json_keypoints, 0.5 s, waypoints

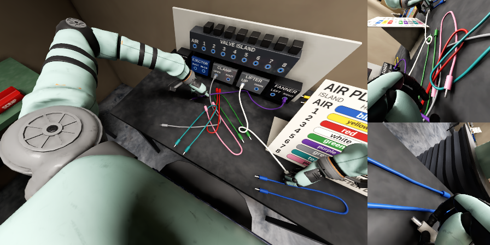R 330 -255 12, 20 17 -96, -86 50 -9, 2, tips 14 29 90, 15 48 92, 5 38 53. L 490 189 56, 25 0 -97, -12 99 -3, 14, tips 14 -20 90, 14 -59 91, 5 -36 63. Base. Head 30 56. Camera 102 36 532, 40 28 -87, 50 -87 -5
{"right": {"points": [306.0, -276.0, 127.1, 339.8, -260.5, 12.5, 321.0, -249.6, 10.5], "thumb": [14.1, 28.6, 90.0], "index": [15.3, 48.2, 91.9], "middle": [5.3, 37.8, 52.9]}, "left": {"points": [460.1, 189.2, 172.5, 487.5, 205.9, 55.6, 491.6, 171.7, 56.8], "thumb": [14.0, -20.4, 90.5], "index": [14.3, -58.6, 91.2], "middle": [5.0, -36.2, 62.5]}, "base": [0.0, 0.0, 0.000], "head": [0.522, 0.977]}

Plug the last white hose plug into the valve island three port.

{"right": {"points": [306.2, -276.4, 126.9, 339.2, -260.2, 12.3, 321.9, -250.3, 10.4], "thumb": [16.7, 44.6, 81.7], "index": [18.4, 33.1, 81.6], "middle": [5.3, 37.9, 52.9]}, "left": {"points": [478.1, 222.7, 160.7, 507.3, 222.3, 43.1, 492.2, 191.3, 44.5], "thumb": [14.1, -20.6, 90.3], "index": [14.4, -58.1, 91.2], "middle": [5.1, -36.3, 62.2]}}
